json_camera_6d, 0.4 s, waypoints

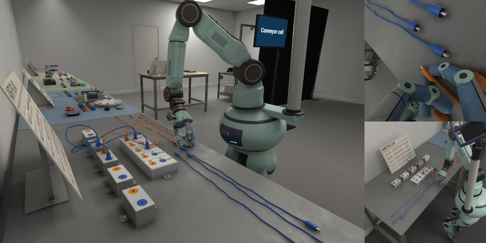R 33 94 949, 30 89 -34, -36 44 83, 24, tips 0 28 102, 14 7 147, -14 7 147. Base. Camera 390, 1 -95 -30
{"arm": {"position": [0.033, 0.094, 0.949], "rotation": [-0.884, 0.127, -0.450, -0.358, 0.435, 0.826], "gripper": 0.024, "thumb": [0.000, 0.028, 0.102], "index": [0.014, 0.007, 0.147], "middle": [-0.014, 0.007, 0.147]}, "base": [0.000, 0.000, 0.000]}

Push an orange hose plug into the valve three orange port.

{"arm": {"position": [0.032, 0.101, 0.951], "rotation": [-0.884, 0.130, -0.450, -0.359, 0.430, 0.828], "gripper": 0.003, "thumb": [0.000, 0.028, 0.102], "index": [-0.004, -0.001, 0.136], "middle": [0.004, -0.001, 0.136]}, "base": [0.000, 0.000, 0.000]}
